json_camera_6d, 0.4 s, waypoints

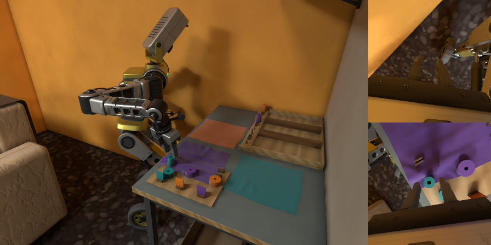R -53 119 907, 19 78 59, 73 29 -62, 42. L -178 56 1746, -8 83 56, 14 56 -82, 30. Base. Camera 1321, -1 -90 -44
{"right": {"position": [-0.053, 0.119, 0.907], "rotation": [0.660, -0.548, 0.514, 0.727, 0.294, -0.621], "gripper": 0.042}, "left": {"position": [-0.178, 0.056, 1.746], "rotation": [0.987, -0.015, 0.161, 0.141, 0.561, -0.816], "gripper": 0.030}, "base": [0.000, 0.000, 0.000]}

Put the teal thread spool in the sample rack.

{"right": {"position": [-0.052, 0.161, 0.931], "rotation": [0.595, -0.590, 0.546, 0.782, 0.267, -0.564], "gripper": 0.042}, "left": {"position": [-0.178, 0.056, 1.746], "rotation": [0.987, -0.014, 0.161, 0.141, 0.561, -0.816], "gripper": 0.030}, "base": [0.000, 0.000, 0.000]}
